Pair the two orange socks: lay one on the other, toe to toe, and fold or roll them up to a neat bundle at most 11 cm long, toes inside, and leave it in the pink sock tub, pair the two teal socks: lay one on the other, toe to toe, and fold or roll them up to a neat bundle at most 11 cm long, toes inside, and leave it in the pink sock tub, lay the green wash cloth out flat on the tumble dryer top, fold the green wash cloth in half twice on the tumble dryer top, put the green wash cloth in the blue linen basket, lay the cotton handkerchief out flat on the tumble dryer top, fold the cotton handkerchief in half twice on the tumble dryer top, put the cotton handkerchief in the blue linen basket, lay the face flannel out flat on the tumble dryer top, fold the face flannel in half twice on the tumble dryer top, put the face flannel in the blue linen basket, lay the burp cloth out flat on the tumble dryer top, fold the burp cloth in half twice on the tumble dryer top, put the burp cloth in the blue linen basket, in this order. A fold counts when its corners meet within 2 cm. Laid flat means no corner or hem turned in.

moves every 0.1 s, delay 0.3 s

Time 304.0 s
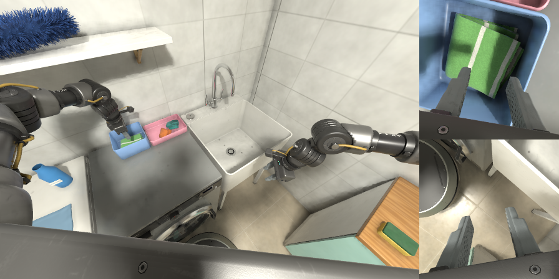C549 R564645322473595513508489599040e638562292 L386646381495599514554514417044e379553316 E505550

L503501501496517500500
L503501501497518501504
L503501501497518501500
L502501500497518500500
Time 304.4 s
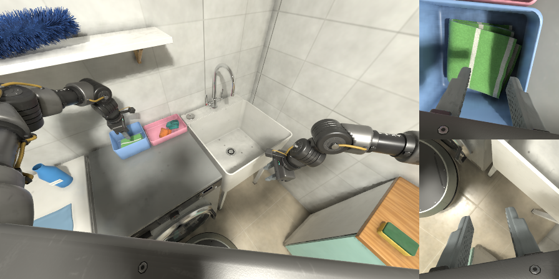C549 R564645322473595513508489599040e638562292 L387646381497599511540512409044e381552318 E505550

L502501500496518500497
L502501500496517500500
L503501501497517500500
L503501501497518501500
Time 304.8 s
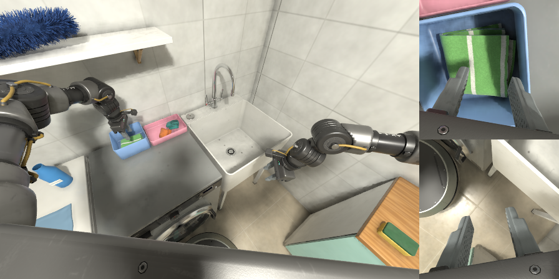C549 R564645322473595513508489599040e638562292 L388647382499600507515507401048e384552320 E505550

L503501501497518501500e512505507
L502502500498517501500
L502503499499518501500
L502502500499518501500e505503503
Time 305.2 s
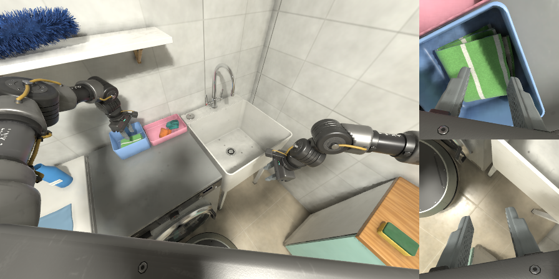C549 R564645322473595513508489599040e638562292 L389648382500600502489502401045e390552324 E505550

L502501500499518501500
L502502500500518501500
L503502501500518501500
L502502500500517501500e502503501
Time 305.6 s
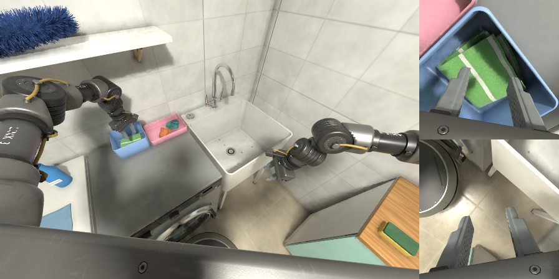C549 R564645322473595513508489599040e638562292 L390648382499600500463499407045e392553325 E505550

L502502500499517501500
L501503500499518502500
L503504500500518502500e499501500
L503502501500518501500e498502499
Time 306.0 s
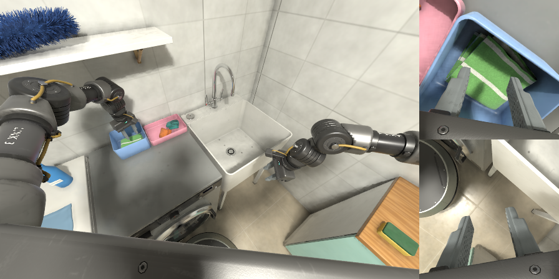C550 R564646322473595513508489599040e638563292 L391650382497600500440498420045e393555326 E505550

L502502500500518501500
L502501501500517501500
L501502500500514501500
L501501500500510501500
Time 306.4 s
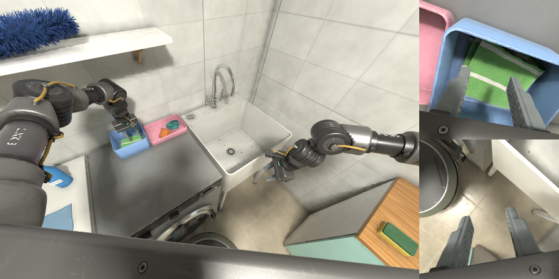C550 R564645321473595512508489599040e638562292 L391651382495600500422496438045e394555326 E505550

L501501500500505500500
L500500500500502500500e499503500
hold
hold
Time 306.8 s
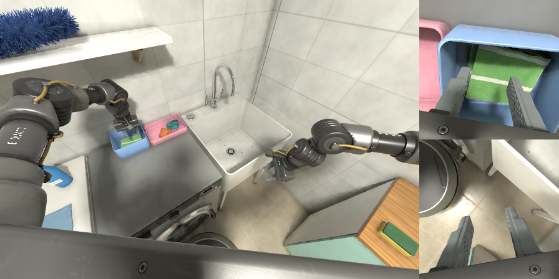C549 R564645322473595513508489599040e638562292 L392651383494600501410495456045e394554326 E505550

L500504499
L500508499
L500513499
L500516499
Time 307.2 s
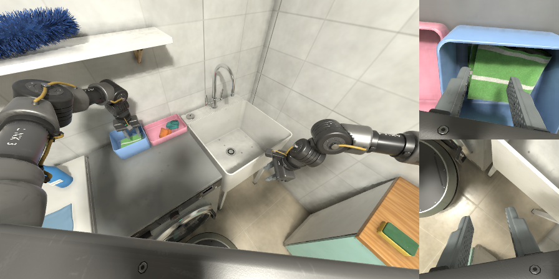C549 R564645322473595513508489599040e638562292 L392652383494600501410495457045e394555326 E505550

L499517499
L499517499
L499514500
L500510499
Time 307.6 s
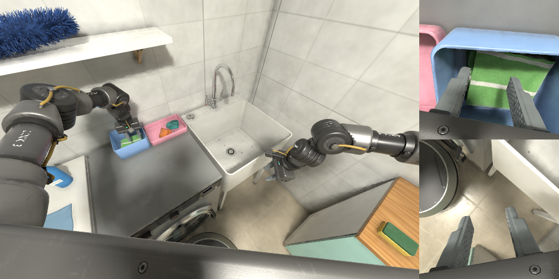C549 R564645322473595513508489599040e638562292 L392656382494600501410495457045e395559326 E505550

L500504500
L500502499
hold
hold
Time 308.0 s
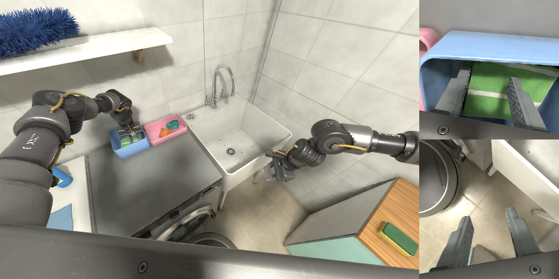C549 R564645322473595513508489599040e638562292 L392662382494600501410495457045e397563326 E505550

L500501500
L500503501499500500500
L499506501498500500500
L499508501498500500500
